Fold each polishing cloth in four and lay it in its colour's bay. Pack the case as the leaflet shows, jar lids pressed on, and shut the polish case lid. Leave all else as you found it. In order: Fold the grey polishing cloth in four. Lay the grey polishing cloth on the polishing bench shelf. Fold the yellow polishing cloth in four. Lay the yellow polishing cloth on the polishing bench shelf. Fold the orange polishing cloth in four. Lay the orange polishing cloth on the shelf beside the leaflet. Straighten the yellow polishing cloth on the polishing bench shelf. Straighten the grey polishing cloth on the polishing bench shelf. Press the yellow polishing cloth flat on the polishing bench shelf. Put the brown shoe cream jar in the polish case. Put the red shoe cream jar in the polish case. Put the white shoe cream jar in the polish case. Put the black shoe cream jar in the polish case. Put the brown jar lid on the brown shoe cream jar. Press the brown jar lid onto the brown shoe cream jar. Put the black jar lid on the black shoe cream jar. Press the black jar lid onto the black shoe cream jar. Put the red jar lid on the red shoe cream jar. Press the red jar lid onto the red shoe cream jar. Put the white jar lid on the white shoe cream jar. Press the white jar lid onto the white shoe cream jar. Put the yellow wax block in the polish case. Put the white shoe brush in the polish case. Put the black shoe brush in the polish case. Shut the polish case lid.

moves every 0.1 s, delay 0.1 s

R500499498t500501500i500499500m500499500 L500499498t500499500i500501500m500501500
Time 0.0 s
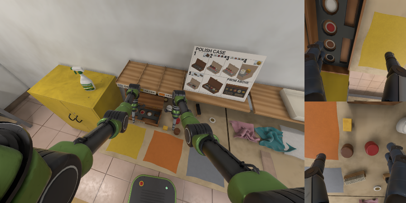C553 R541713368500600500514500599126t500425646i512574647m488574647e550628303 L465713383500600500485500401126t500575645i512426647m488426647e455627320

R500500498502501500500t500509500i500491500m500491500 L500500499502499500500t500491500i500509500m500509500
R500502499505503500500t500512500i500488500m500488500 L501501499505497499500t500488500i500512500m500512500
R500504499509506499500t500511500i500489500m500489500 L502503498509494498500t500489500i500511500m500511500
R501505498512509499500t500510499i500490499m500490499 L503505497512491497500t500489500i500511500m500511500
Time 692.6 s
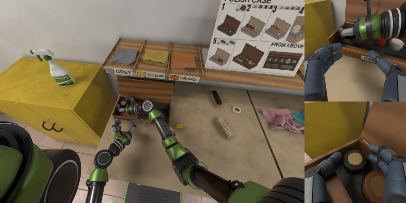C553 R450665373440539570570484569058t500462646i512537647m488537647e538648271 L460659332493532594600499508056t500537645i512464647m488464647e448634192

R500506499
R500505499
hold
hold
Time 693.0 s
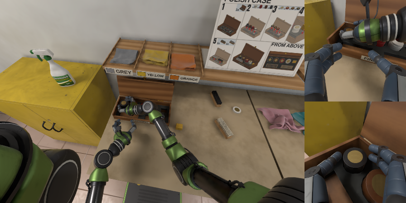C553 R450667373440539570570484569058t500462646i512537647m488537647e538648271 L460659332493532594600499508056t500537645i512464647m488464647e448634192

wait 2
Rt500501500i500499500m500499500
R500500498t500505499i500497499m500496499
Rt500503500i500497500m500497500
Rt500503500
R500500498t500507499i500494500m500495500
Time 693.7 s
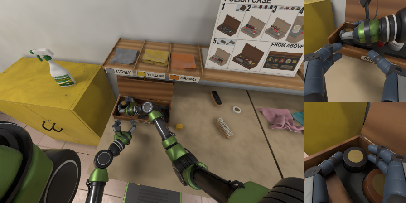C553 R450667373440539570570484569052t500465645i512535646m488534646e538648271 L460659332493532594600499508056t500537645i512464647m488464647e448634192

Rt500511498i500491499m500491499
Rt500511498
Ri500494499m500489498
Rt500506499i500498500m500491499
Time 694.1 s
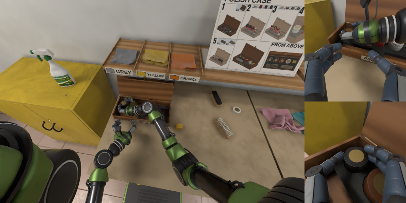C553 R450667373440539570570484569044t500469645i512527646m488534647e538648271 L460659332493532594600499508056t500537645i512464647m488464647e448634192

R501498499t500503500i500501501m500493499
R501497499t500502500i500503501m500494499
R501496500t500501500
Rt500501500i500503500m500495499
R501497499t500501500
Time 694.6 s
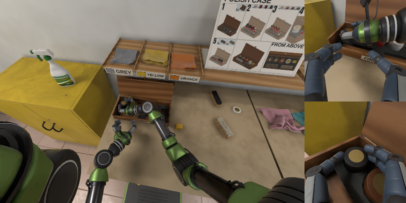C553 R450667373440539570570484569045t500468645i512527646m488534647e538648271 L460659332493533594600499508056t500537645i512464647m488464647e448634192

R501497499t500501500i500502500m500496500
hold
Ri500501500m500497500
hold
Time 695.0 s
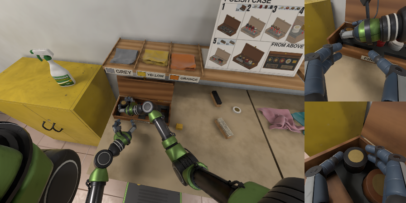C553 R450666373440539570570484569047t500467646i512530646m488534647e538648271 L460659332493532594600499508056t500537645i512464647m488464647e448634192

Rt500501500
Ri500501500
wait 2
R501498499
R501497499
R501496499t500502499
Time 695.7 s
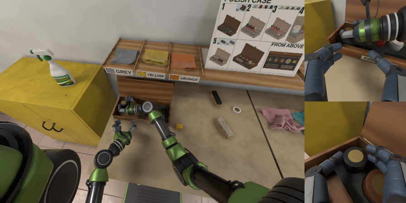C553 R450666373440539570570484569048t500466646i512531646m488533647e538648271 L460659332493533594600499508056t500537645i512464647m488464647e448634192

R500496499
Rm500496499
Rt500504500i500499500m500495499
Rt500505500i500498500m500494499
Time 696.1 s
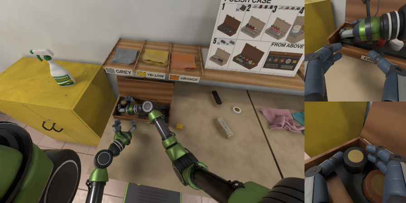C553 R450666373440539570570484569048t500467645i512531646m488533647e538648271 L460659332493533594600499508056t500537645i512464647m488464647e448634192

Ri500497500
Ri500498500
R501499499t500503499i500500501m500496499
R501501499t500502499i500501500
R501502499i500502500
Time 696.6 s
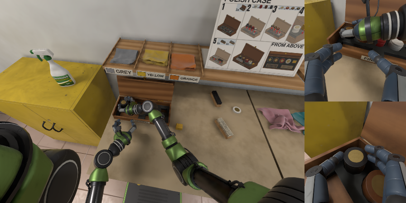C553 R450665373440539570570484569046t500467646i512529646m488533647e538648271 L460659332493533594600499508056t500537645i512464647m488464647e448634192

R501504499t500501500m500497500
R500504499
Rt500502500m500497500
Rt500503500i500499500m500496499
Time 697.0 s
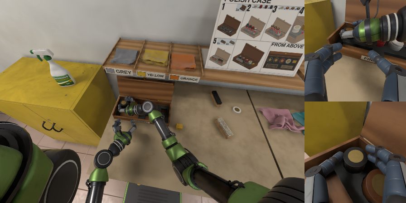C553 R450666373440539570570484569048t500467645i512530646m488533647e538648271 L460659332493533594600499508056t500537645i512464647m488464647e448634192

hold
hold
Rt500502500m500498500
Rt500500499i500501500m500500501
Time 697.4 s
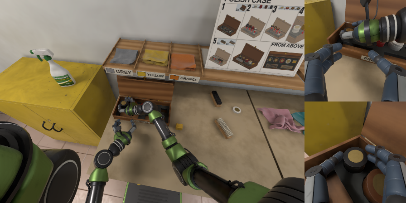C553 R450667373440539570570484569047t500467646i512530646m488533647e538648271 L460659332493532594600499508056t500537645i512464647m488464647e448634192

Rt500498500i500502500m500502500
Rt500497500i500504500m500503500
Rt500496500i500505500m500504500
Ri500506500m500503500
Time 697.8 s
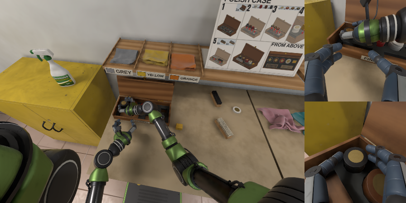C553 R450667373440539570570484569051t500465645i512531646m488535647e538648271 L460659332493532594600499508056t500537645i512464647m488464647e448634192

Rm500501500
hold
hold
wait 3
R501492499
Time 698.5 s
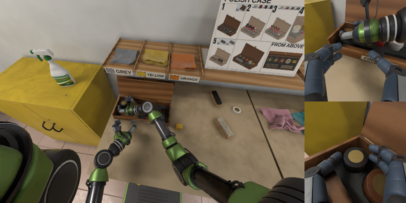C553 R450667373440539570570484569058t500462645i512537646m488537647e538648271 L460659332493532594600499508056t500537645i512464647m488464647e448634192

R501485499
R501480499
R503478499
R511482496500501500500
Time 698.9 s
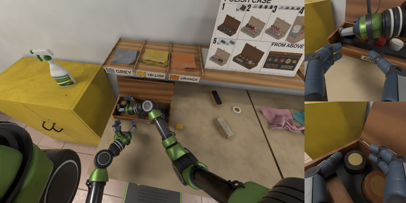C553 R450663373440539570570484569058t500462645i512537646m488537647e538648271 L460659332493532594600499508056t500537645i512464647m488464647e448634192

R521486492500503500500
R533490487500505500500
R542491483501506500500
R547492483501506500500
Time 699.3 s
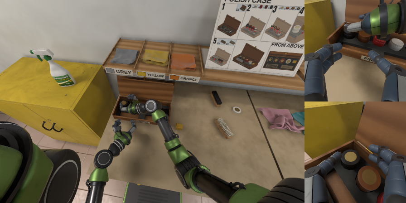C553 R458659370442540572573484567058t500462645i512537646m488537647e541650268 L460659332493533594600499508056t500537645i512464647m488464647e448634192

R549493484500507500500
R550496486500507500500
R551498487500508500500
R552499488500508500500
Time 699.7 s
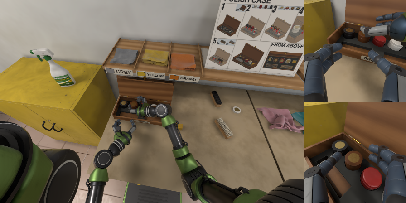C553 R473657366448539576577484561058t500462645i512537646m488537647e547653259 L460659332493532594600499508056t500537645i512464647m488464647e448634192

R552499488500508500500
R553499488500507500500
R553499488501507500500
R552499489501507500500
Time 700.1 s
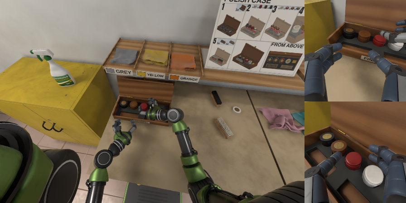C553 R491657362454539580582484555058t500462645i512537646m488537647e553656249 L460659332493532594600499508056t500537645i512464647m488464647e448634192

R552499489500508500500
R553499490500508500500
R553499491500508500500
R553499493500508500500
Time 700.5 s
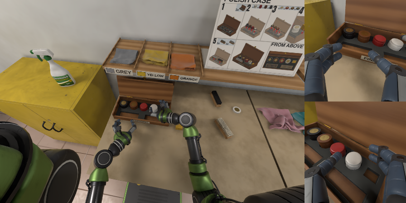C553 R508656359461539583586484548058t500462645i512537646m488537647e556656240 L460659332493532594600499508056t500537645i512464647m488464647e448634192

R552500495500508500500
R552501498500507500500
R552501502500507500500
R552501504500507500500
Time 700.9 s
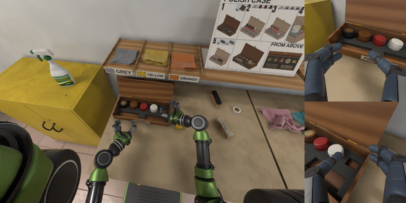C553 R525656358468539586590485541058t500462645i512537646m488537647e556656235 L460659332493532594600499508056t500537645i512464647m488464647e448635192

R551501506500508500500
R548502510500507499500
R545503515500507499500
R540505522500506499500
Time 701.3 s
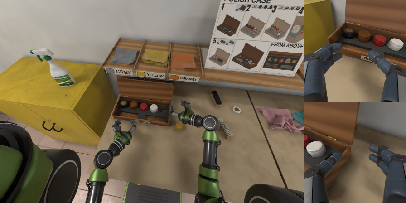C553 R541657361474539588593485534058t500462645i512537646m488537647e556656236 L460659332493532594600499508056t500537645i512464647m488464647e448635192

R535507528500505500500
R528508536500504500500
R522509542500503500500
R514509546
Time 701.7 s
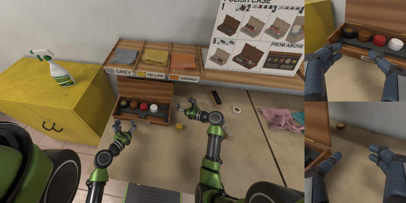C553 R552659371479539590594485529058t500462645i512537646m488537647e558656244 L460659332493532594600499508056t500537645i512464647m488464647e448634192

R507509547
R498510547500499500500
R491510546500498500500
R484510546500497500500
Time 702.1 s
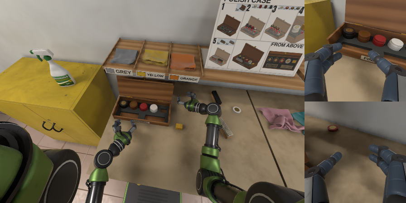C553 R554663386479539590594485529058t500462645i512537646m488537647e562654257 L460659332492532594600500508056t500537645i512464647m488464647e448634192

R479510545500496499500
R475510544500495499500
R472509542500495500500
R469507540500495500500
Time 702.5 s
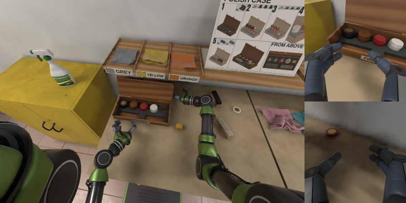C553 R548667401475539589593484533058t500462645i512537646m488537647e563650271 L460659332492533594600500508056t500537645i512464647m488464647e448634192

R465505538500495500500
R463504535500495500500
R460504532500494500500
R458504530500494500500
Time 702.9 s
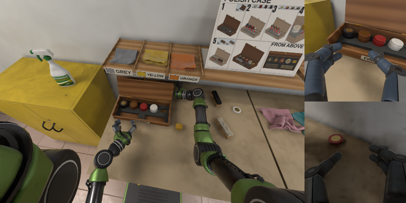C553 R536669413470539587591484538058t500462645i512537646m488537647e561644284 L460659332492533594600499508056t500537645i512464647m488464647e448634192

R458505530500494500500
R458507530500495500500
R459509528500495500500
R465508523
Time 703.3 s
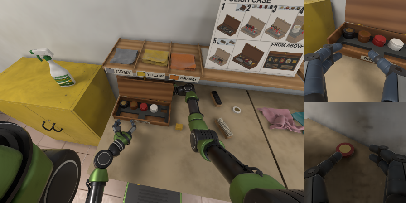C553 R523671423464539585588484544058t500462645i512537646m488537647e558635297 L460659332492532594600499508056t500537645i512464647m488464647e448634192

R472507516500497500500
R483504508
R491501503
hold
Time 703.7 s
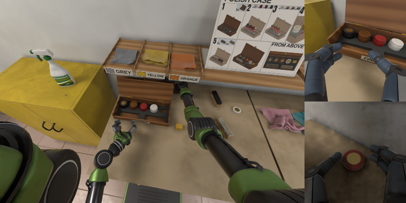C553 R514674428462539584587484547058t500462645i512537646m488537647e554625307 L460659332492533594600499508056t500537645i512464647m488464647e448634191

hold
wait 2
R500500499
R500502500
R500504500
